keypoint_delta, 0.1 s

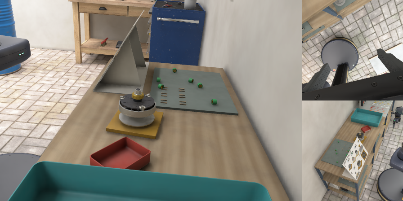R -454 182 614, 0 100 0, -28 0 -96, 110. Base. Camera 445, 3 44 90, 100 -7 0

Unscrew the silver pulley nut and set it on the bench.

R502500499499501501499501501 B553511500
